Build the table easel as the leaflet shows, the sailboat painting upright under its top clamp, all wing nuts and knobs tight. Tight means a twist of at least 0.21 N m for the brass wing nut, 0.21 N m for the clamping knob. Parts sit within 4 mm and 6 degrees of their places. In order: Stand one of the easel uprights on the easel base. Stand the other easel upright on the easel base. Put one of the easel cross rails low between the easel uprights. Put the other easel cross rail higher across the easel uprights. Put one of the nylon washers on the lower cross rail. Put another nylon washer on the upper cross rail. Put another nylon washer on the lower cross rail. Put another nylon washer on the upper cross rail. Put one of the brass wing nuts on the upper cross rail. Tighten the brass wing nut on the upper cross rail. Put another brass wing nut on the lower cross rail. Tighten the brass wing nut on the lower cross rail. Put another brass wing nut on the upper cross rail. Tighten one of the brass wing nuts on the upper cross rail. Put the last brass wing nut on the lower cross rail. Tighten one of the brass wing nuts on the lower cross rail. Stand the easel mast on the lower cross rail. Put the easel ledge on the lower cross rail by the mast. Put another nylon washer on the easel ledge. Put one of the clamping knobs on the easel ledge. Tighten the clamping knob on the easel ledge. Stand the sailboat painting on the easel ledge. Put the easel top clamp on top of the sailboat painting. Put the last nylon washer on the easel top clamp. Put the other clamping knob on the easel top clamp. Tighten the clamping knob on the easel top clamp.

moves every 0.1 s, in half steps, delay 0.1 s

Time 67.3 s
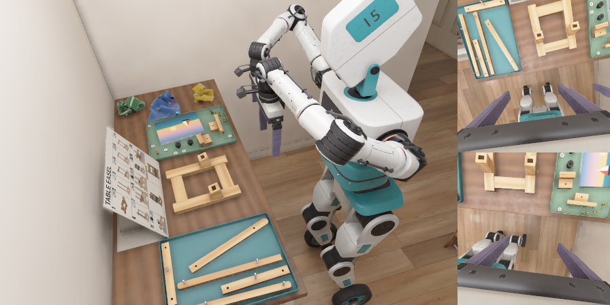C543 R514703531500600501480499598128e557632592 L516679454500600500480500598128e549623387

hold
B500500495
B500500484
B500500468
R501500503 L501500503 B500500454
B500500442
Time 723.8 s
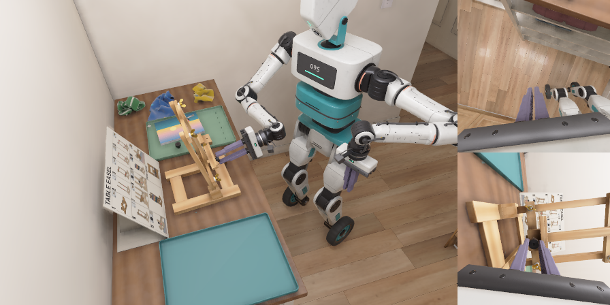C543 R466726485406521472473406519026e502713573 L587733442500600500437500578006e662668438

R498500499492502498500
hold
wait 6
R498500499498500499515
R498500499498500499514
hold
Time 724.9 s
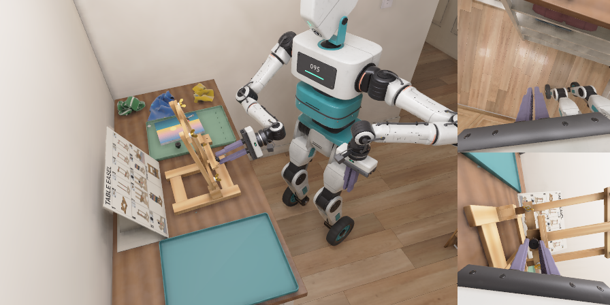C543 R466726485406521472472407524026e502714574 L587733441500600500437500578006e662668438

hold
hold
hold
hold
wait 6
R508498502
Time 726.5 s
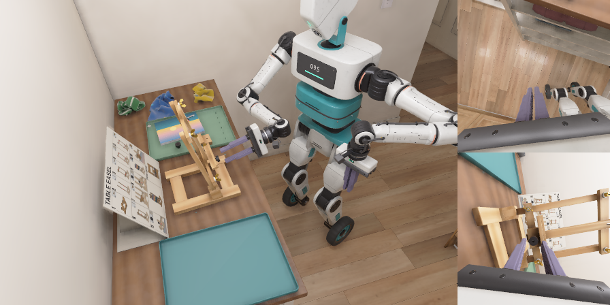C543 R473724487407521471471407525040e503715573 L587733441500600500437500578006e662668438

R529494508
R521498506
R512498504
hold
hold
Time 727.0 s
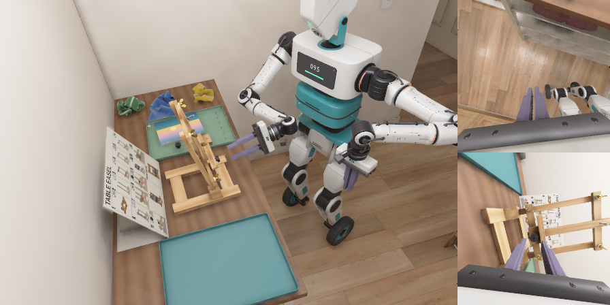C543 R479723489407521471471407525040e504716572 L587733441500600500437500578006e662668438

hold
B497500500
B486500500
B470500499
B456500499
B448500499
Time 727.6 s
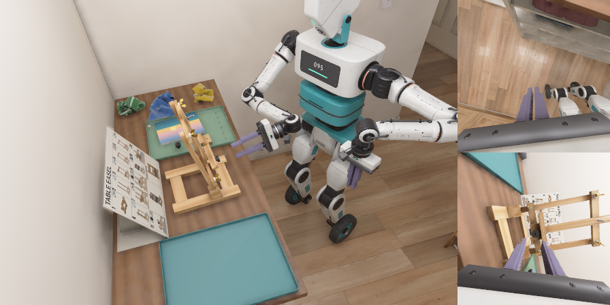C543 R486724494406521472471407524040e509716576 L593733446500600500437500578006e667668442

B444500499
B446500499
B453500500
B465500500
B479500500
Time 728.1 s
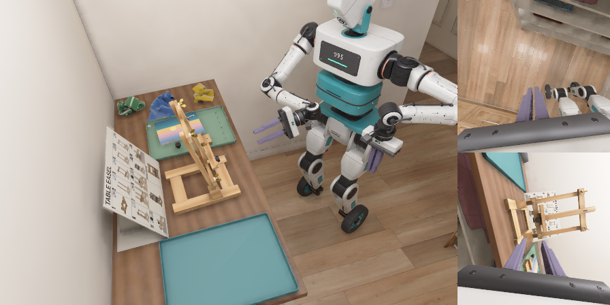C543 R509723511406521472472407525040e533716593 L616733463499600500438500578006e690668458

B493500498
B501500493
B502500485
B501500477
B500500468
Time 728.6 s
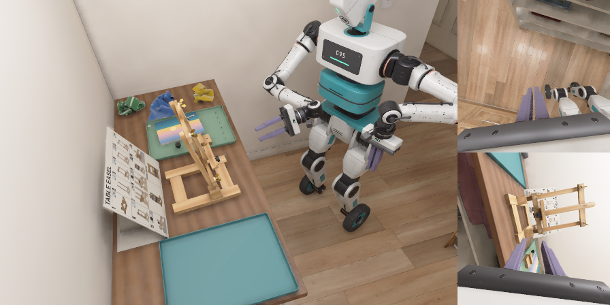C543 R509723516406521475472407525040e537716598 L615733465500600500440500580006e691668460

R499500502 B499500460
L497500501 B499500452
R499500502 B500500445
B500500439
L498500499 B500500434
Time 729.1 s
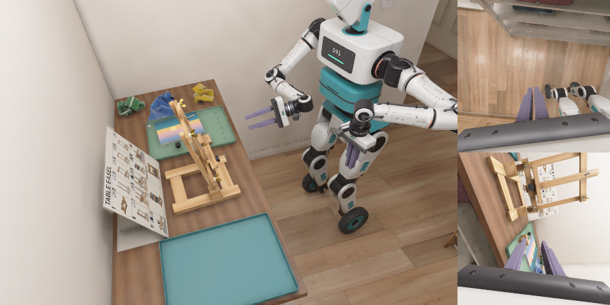C543 R498723539403521492477407530040e540716613 L594733470500600500455500589006e670668452

B500500429
R499500502 B500500425
R499500502 L499500502 B500500422
R501500503500502500500 B500500420
B500500418
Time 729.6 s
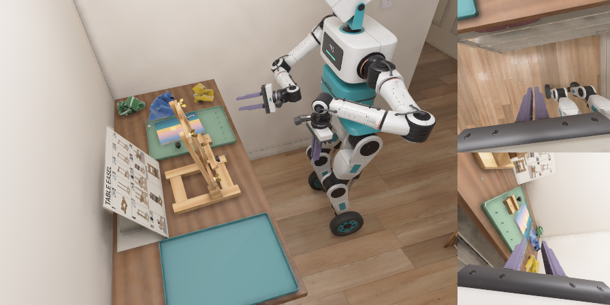C543 R490723579404521519486407535040e551716638 L563733486500600500482500598006e631668447

B500500418
B500500419
B500500422
B500500424
B500500428
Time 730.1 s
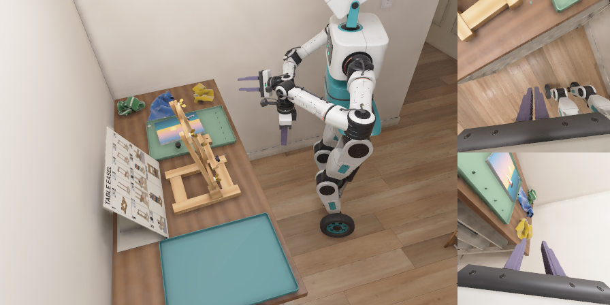C543 R495723623415521548498407538040e570716660 L536733512500600500512500599006e589668455

B500500432
B500500437
R499500497 B500500443
B500500451
L499500497 B500500458
